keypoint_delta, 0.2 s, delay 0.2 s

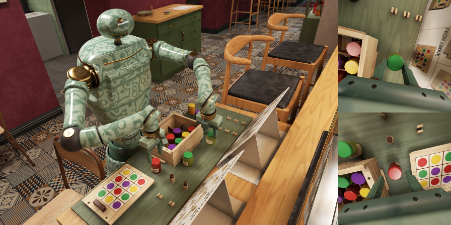R -111 711 747, 0 100 0, -62 0 -79, 58. L 149 706 874, 13 98 15, 79 -1 -61, 41. Base. Camera 813, -4 55 84, 100 7 0

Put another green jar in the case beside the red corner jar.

R500500500 L482434516489501524493500491 B500500500
